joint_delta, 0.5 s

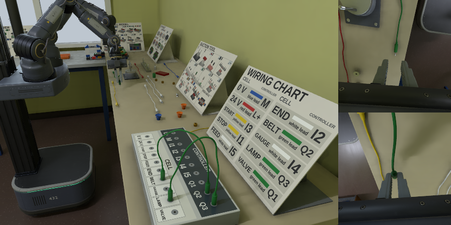R joints -57 71 -56 97 23 45 -85, 468 -111 831, 3 -31 -95, 100 -2 4, 11. L joints 35 40 52 104 -60 71 -44, 455 234 914, 0 8 -100, -100 -5 0, 26. Torso joints 505. Base. Camera 393 -1525 1267, 23 88 -42, 97 -26 0

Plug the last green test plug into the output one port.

R597366582548587446375489 L376551411506398574622500 B500500500
